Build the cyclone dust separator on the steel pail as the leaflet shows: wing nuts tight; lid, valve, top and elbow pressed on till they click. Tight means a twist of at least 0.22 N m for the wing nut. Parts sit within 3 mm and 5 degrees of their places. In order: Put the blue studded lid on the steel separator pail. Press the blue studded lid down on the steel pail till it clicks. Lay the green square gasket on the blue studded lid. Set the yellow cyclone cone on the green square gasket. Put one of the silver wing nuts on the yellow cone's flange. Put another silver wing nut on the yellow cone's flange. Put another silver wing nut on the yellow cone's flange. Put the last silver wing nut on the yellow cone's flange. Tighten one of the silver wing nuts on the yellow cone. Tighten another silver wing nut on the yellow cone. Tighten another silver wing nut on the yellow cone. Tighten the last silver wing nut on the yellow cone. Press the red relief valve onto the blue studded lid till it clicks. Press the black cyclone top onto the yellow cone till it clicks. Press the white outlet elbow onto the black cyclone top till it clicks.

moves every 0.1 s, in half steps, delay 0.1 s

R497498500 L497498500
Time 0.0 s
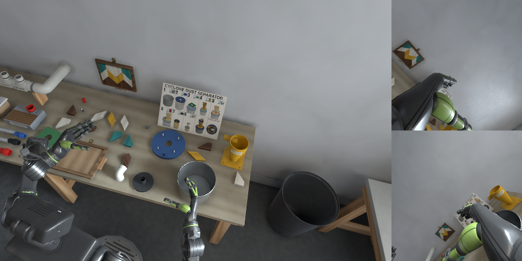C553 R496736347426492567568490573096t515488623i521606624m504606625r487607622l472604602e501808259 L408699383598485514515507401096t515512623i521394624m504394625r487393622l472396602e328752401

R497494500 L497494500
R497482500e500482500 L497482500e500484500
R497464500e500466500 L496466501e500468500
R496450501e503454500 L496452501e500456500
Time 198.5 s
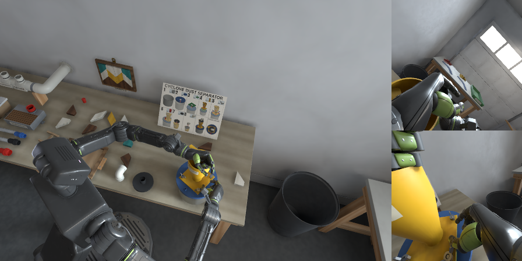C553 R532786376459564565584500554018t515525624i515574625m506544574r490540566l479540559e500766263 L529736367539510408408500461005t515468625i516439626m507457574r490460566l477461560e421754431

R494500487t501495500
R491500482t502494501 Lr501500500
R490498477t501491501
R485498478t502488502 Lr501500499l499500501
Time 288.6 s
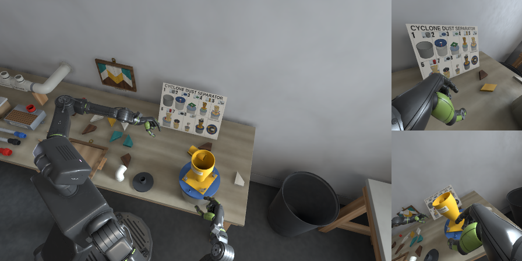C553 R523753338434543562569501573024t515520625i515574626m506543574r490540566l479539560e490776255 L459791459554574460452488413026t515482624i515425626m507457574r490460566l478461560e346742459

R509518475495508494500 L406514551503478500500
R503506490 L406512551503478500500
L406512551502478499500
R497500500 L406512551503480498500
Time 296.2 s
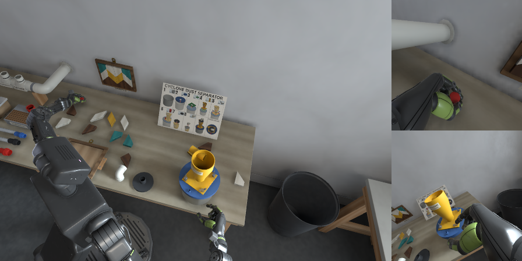C553 R525757333439547564572500569024t515520625i515574626m506543574r490540566l479539560e486780254 L322826548557571541559499419000t515462621i521451622m507456564r490460559l479460553e313753444

L500496500
L502482499501498502500
L506466498t504482493i502516492r500499499l500499499
L525452493500502500500
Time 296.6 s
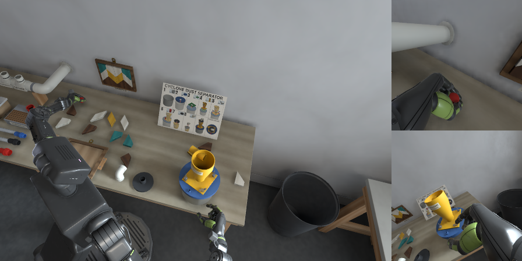C553 R525757333439547564572500569024t515520625i515574626m506543574r490540566l479539560e486780254 L322824548557571542560500420000t516463622i518450623m507455562r490459557l478459552e313752444

L551446488
L570452483500506500500t504481493i502517492r499499500
L580464483502508499500
L585470482502508496500t504481492
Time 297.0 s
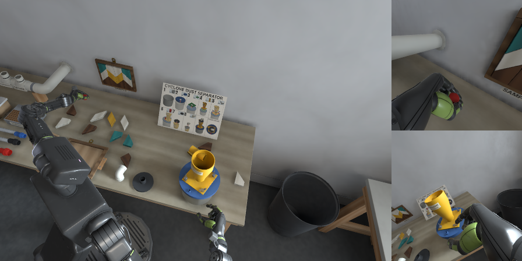C553 R525757333439547564572500569024t515520625i515574626m506543574r490540566l479539560e486780254 L333815546558571541557500418000t516463622i518450623m507455562r490458556l478458551e309744441

L590470478500508497500t504479491i503519490
L594468474500510497500t504481492i503518491
L598470469500510497500i503518491
Re500502500 L596470463500510497500t503482493i503517492e501488502
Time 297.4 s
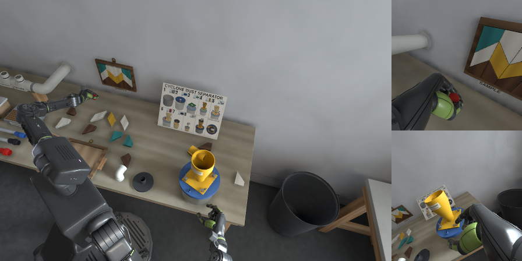C553 R525757333439547564572500569024t515520625i515574626m506543574r490540566l479539560e486780254 L353808541562569537552499415000t518462622i517450623m507455562r490458556l478458551e307741440

L592474455500510497500t502483494i503515493
L592478448499510498500t502482493i503517492
L590474447500510497500t502480492i503518491
L587478442500510497500
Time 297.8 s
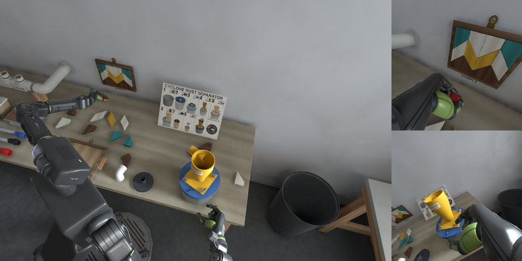C553 R525757333439547564572500569024t515520625i515574626m506543574r490540566l479539560e486780254 L372803531565568533547499412000t519462622i517451623m507454562r490458556l478458551e307739440

L584480439500510497500t501482493i503516492r500499499
L584480439500510497500
L581480438500510497500t501481493i503518492
L583482437499512498500
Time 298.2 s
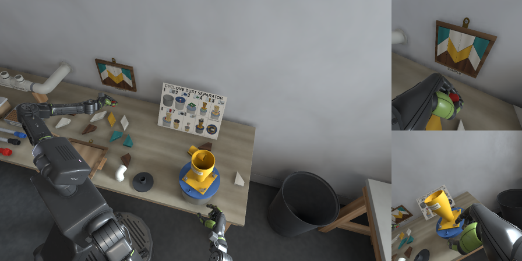C553 R525757333439547564572500569024t515520625i515574626m506543574r490540566l479539560e486780254 L391798517569567529540498409000t519462622i517451623m507454561r490457556l478458551e308740441

L583482437498512497500
L583482437499510496500
L581480438500510497500t501481492i503517491
L584480439500510497500
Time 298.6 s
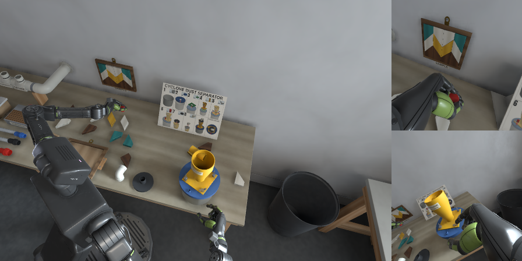C553 R525757333439547564572500569024t515520625i515574626m506543574r490540566l479539560e486780254 L409794504572565523533497406000t518462622i518451624m507454561r490457556l478458551e311746443

L584482439499510498500i503517492
L581482438499510498500
L581482438500510497500
L581480438500510497500
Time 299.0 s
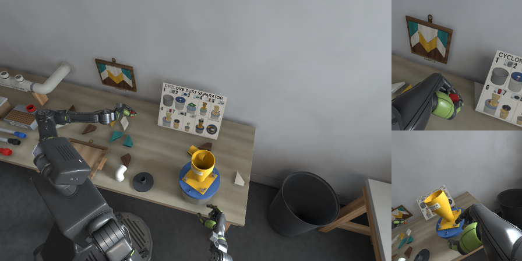C553 R525757333439547564572500569024t515520625i515574626m506543574r490540566l479539560e486780254 L427790490574565518526496404000t518462622i517450624m507454561r490457556l478458551e320757448

L581480438499510496500
L581480438499510496500t501480492i504519491e579544517
L583482437500510497500t501481493i504517492e585540514
L581480438500510497500e589536509
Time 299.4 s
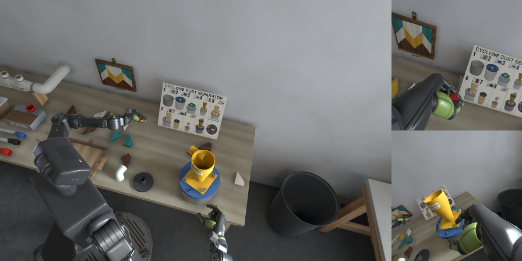C553 R525757333439547564572500569024t515520625i515574626m506543574r490540566l479539560e486780254 L445786477577563512519496402000t518462622i517450624m507454561r490457556l478458551e335768451

L581480438500508497500e593530505
L578482441499508498500e591526502
L572484446499508498500e584518500
L558486454500508497500
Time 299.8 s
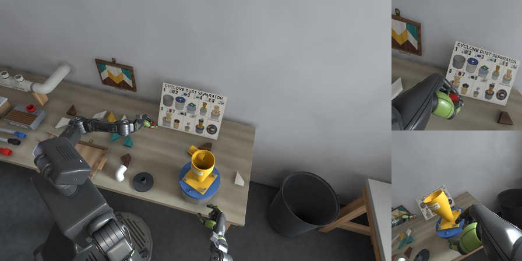C553 R525757333439547564572500569024t515520625i515574626m506543574r490540566l479539560e486780254 L462782463578562507513495401000t518463622i517450624m507454560r490457556l478458551e355775453

L538488468
L519490482
L507496492500502500500
hold
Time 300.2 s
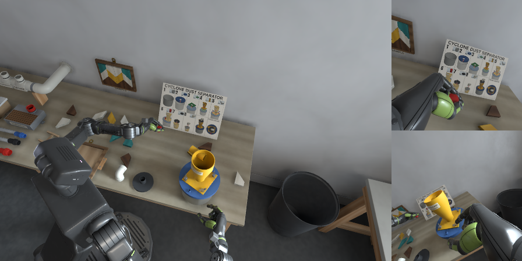C553 R525757333439547564572500569024t515520625i515574626m506543574r490540566l479539560e486780254 L470780457579561505510496401000t518463622i517450624m507454560r490457556l478458551e366777452

L500498500
R497498500
hold
Lt500481492i504518491
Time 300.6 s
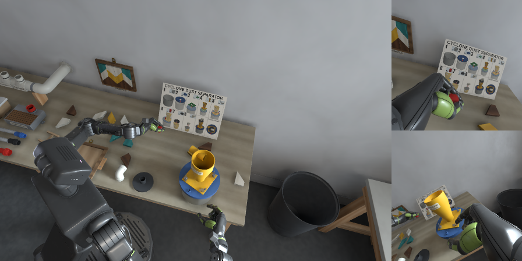C553 R525757333439547564572500569024t515520625i515574626m506543574r490540566l479539560e486780254 L471780457579561505509496400000t518463622i517450624m507454560r490457556l478458551e366777452

hold
hold
L493498501
hold
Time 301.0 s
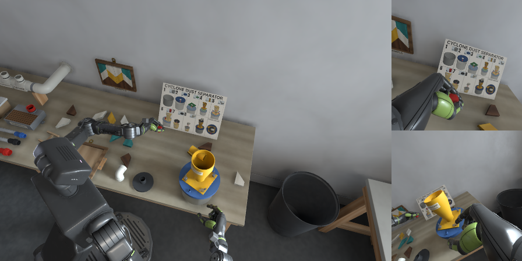C553 R525757333439547564572500569024t515520625i515574626m506543574r490540566l479539560e486780254 L471780457579561505509496400000t518463622i517450624m507454560r490457556l478458551e366777452

L493498501
hold
L497498500
hold
B500498501
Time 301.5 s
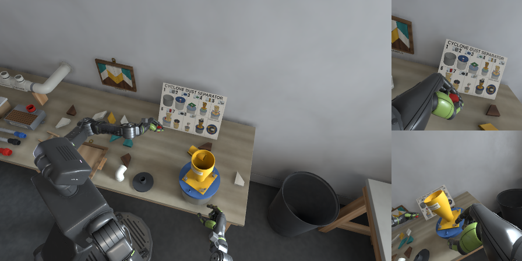C553 R525757333439547564572500569024t515520625i515574626m506543574r490540566l479539560e486780254 L470780457579561505509496400000t518463622i517451624m507454560r490457556l478458551e366777452

B498494504
B497489508
B495484512
B494478516
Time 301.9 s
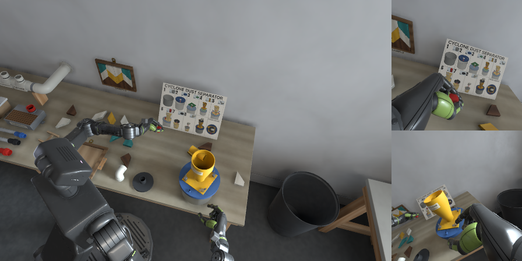C553 R526757333438547563571500570024t515520625i515574626m506543574r490540566l479539560e488780253 L469781456579561505510496401000t518463622i517451624m507454560r490457556l478458551e365777450

B492472519
L500498497 B491467523
B489462527
B488457530
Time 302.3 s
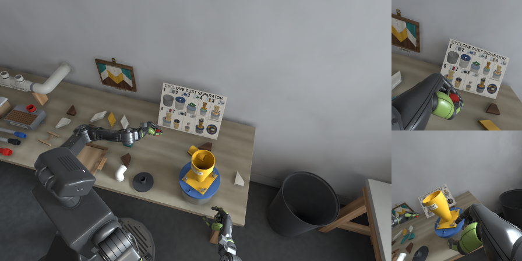C553 R532757330435547559567500574024t515520625i515574626m506543574r490540566l479539560e498780248 L468780450579561510516496401000t518463622i517451624m507454560r490457556l478458551e365777438

B488454533
B487450536
B486446538
B485443540
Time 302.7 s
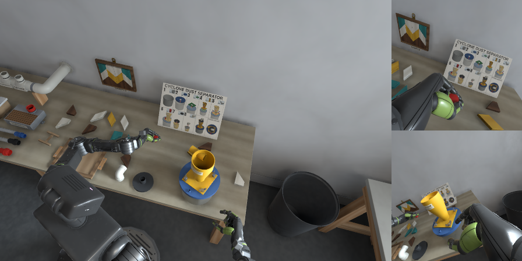C553 R542757326429547553560500580024t515520625i515574626m506543574r490540566l479539560e516780241 L466780439577561518525496403000t518463622i517451624m507454560r490457556l478458551e365777417

B485440542
B484438544
B484436545
B483435546
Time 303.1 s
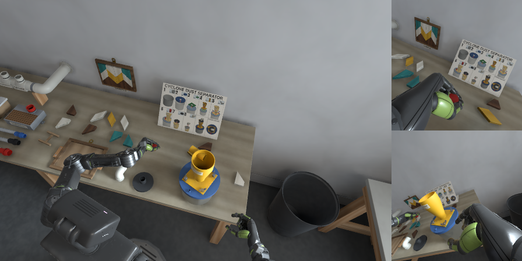C553 R555757322423547543549500587024t515520625i515574626m506543574r490540566l479539560e540780235 L466780425574561527537496407000t518463622i517451624m507454560r490457556l478458551e368777390

B483433547
B483433548
B483433548
Lt499481492i503517492 B483434547
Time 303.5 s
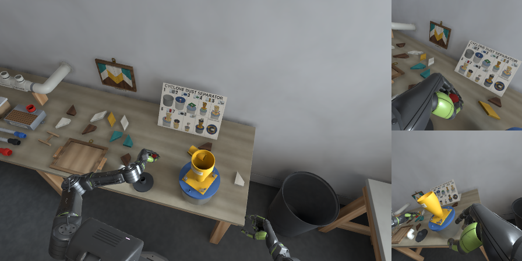C553 R570757320418547532537500593024t515520625i515574626m506543574r490540566l479539560e568780231 L468780409570561537550496413000t518463622i517450624m507454560r490457556l478458551e376777361

B484435546
B484437544
B484439543
B485442541
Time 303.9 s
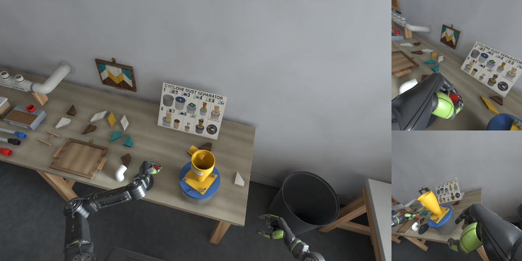C553 R586757320414547520523500597024t515520625i515574626m506543574r490540566l479539560e595780232 L472780394564561547561496421000t517463622i518451624m507454560r490457556l478458551e387777334

B486445539
B486448537
B487452534
B488456531
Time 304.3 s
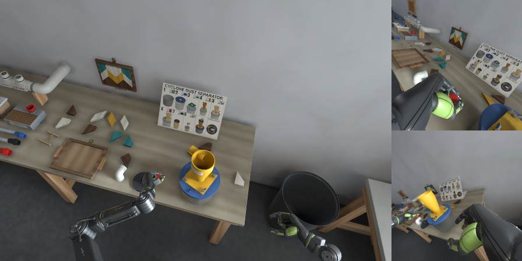C553 R599757322412547510511500599024t515520625i515574626m506543574r490540566l479539560e619780235 L477780382558561554570496429000t517463622i518451624m507454560r490457556l478458551e400777312

B489460528
B491465525
B492471521
B493476518
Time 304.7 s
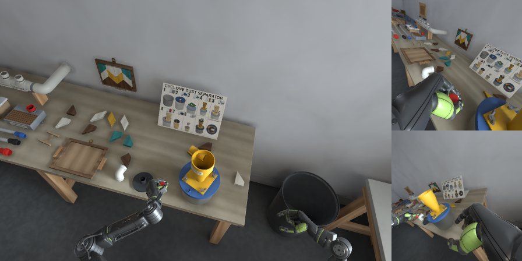C553 R608757324412547502503500600024t515520625i515574626m506543574r490540566l479539560e635780240 L482780373553561559576496435000t517463622i518451624m507454560r490457556l478458551e410777297

B494481514
B496486510
Lt501480492 B498492505
hold
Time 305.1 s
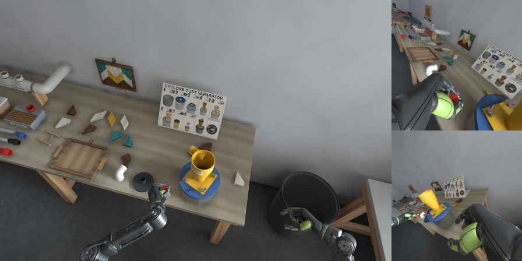C553 R612757325412547499498500600024t515520625i515574626m506543574r490540566l479539560e643780242 L484780369550561561579496439000t517463622i518451624m507454560r490457556l478458551e416777289

hold
hold
hold
hold
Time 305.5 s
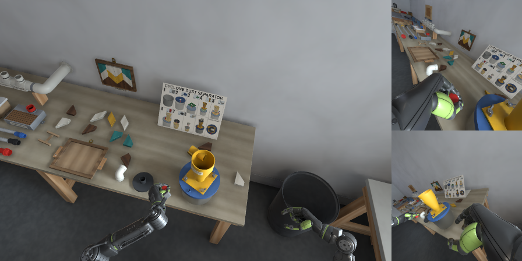C553 R612757326412547498498500600024t515520625i515574626m506543574r490540566l479539560e644780243 L484781369550561561579496439000t517463622i518450624m507454560r490457556l478458551e417777289

hold
hold
hold
L511498501504500499500
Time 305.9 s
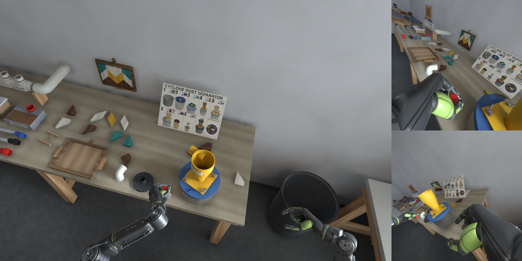C553 R613757325412547498498500600024t515520625i515574626m506543574r490540566l479539560e644780243 L484780369550561561579496439000t517463622i518451624m507454560r490457556l478458551e417777289

L528496506507500499500
L550496512510500500500
L561494516516500500500
L564494516517500499500e552514528
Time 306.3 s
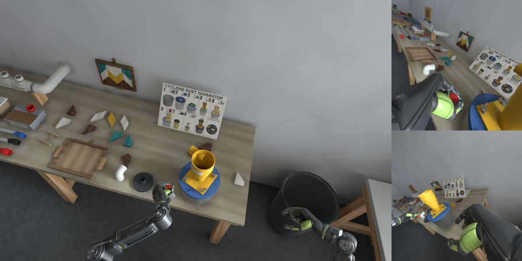C553 R613757325412547498498500600024t515520625i515574626m506543574r490540566l479539560e644780243 L490780371550558564579498439000t517463622i518451624m507454560r490457556l478458551e422779292

L558494515514500499500e547510524
L543494509512500499500e538506519
L527496505507500499500
L511498501
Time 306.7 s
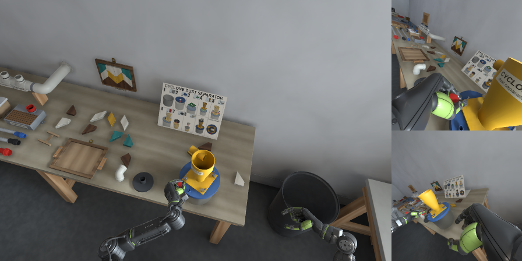C553 R613757326412547498498500600024t515520625i515574626m506543574r490540566l479539560e644780243 L503779374551551569579505439000t517463622i518451624m507454560r490457556l478458551e432782297

L504498499503500500500
Lt502480492
hold
hold
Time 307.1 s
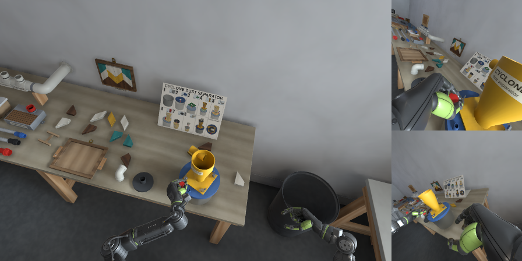C553 R613757325412547498498500600024t515520625i515574626m506543574r490540566l479539560e644780243 L505779375551550571579506439000t517463622i518451624m507454560r490457556l478458551e434782298

L511500494
L527502489
L540506486
L543506484
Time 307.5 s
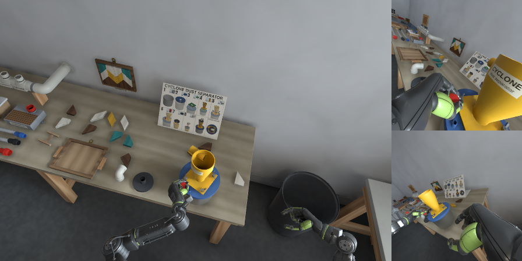C553 R613757325412547498498500600024t515520625i515574626m506543574r490540566l479539560e644780243 L508779374551550571579506439000t518463622i518450624m507454560r490457556l478458551e436783298

L533508487
L517510492e515502503
L505508496
L500502497
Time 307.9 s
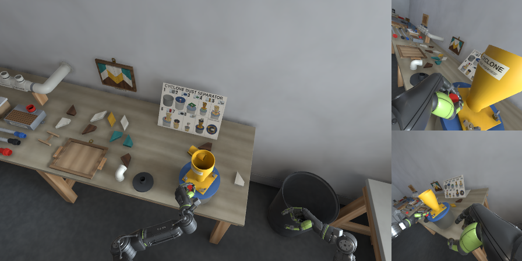C553 R613757325412547498498500600024t515520625i515574626m506543574r490540566l479539560e644780243 L515782372550550571579506439000t518463622i518450624m507454560r490457556l478458551e442785299

hold
hold
hold
L497500502
L497502505
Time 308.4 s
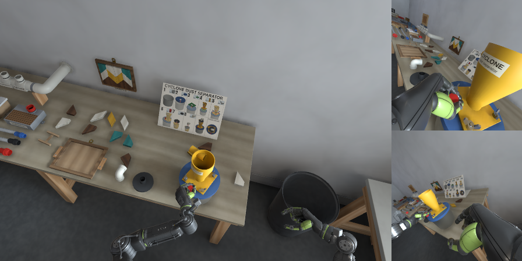C553 R613757325412547498498500600024t515520625i515574626m506543574r490540566l479539560e644780243 L515782372551550571579506439000t518463622i518450624m507454560r490457556l478458551e442785299

L495504504
L497504500
L498504497
L498504497
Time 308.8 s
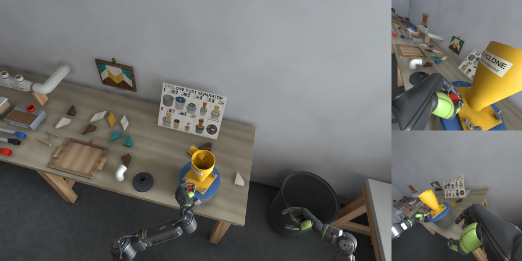C553 R613757326412547498498500600024t515520625i515574626m506543574r490540566l479539560e644780243 L515783373551550571579506439000t518463622i518450624m507454560r490457556l478458551e442785299

L499504498
L499504498
L499504498
L498506497
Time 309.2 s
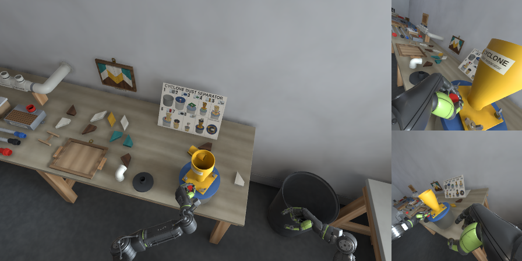C553 R613757325412547498498500600024t515520625i515574626m506543574r490540566l479539560e644780243 L515784373551549571579506439000t518463622i518451624m507454560r490457556l478458551e442786299

L499506498
L499504498t502478491i502518491
Lt503475489i503521489
Lt503472486i504524486
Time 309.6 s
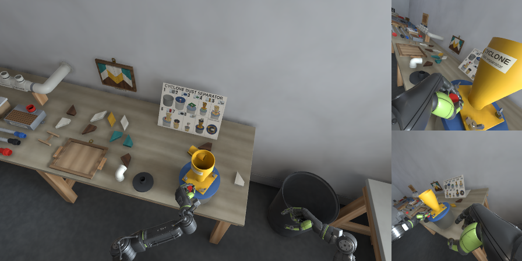C553 R613757325412547498498500600024t515520625i515574626m506543574r490540566l479539560e644780243 L515785373551549571579506439000t518462622i518451624m507454560r490457556l478458551e442786298

Lt503471485i504525485
hold
L500502497i505524486
L499504498
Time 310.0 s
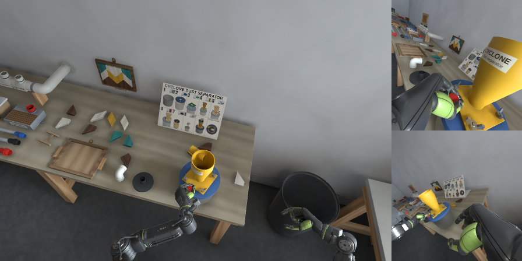C553 R613757326412547498498500600024t515520625i515574626m506543574r490540566l479539560e644780243 L515785373551550571579506439000t519462622i518451623m507454560r490457556l478458551e442786298

L499504498
L499506498
L499510498
L499512498
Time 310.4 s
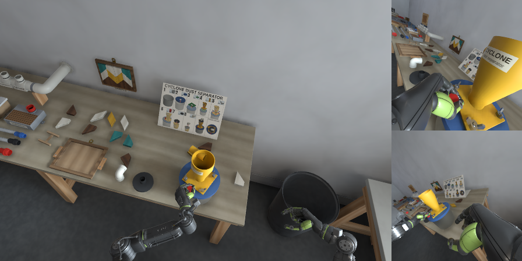C553 R613757325412547498498500600024t515520625i515574626m506543574r490540566l479539560e644780243 L515786373551549571579506439000t519462622i517451623m507454560r490457556l478458551e442787298

L500514497
L500516497
L500518497t501472486
L499516498
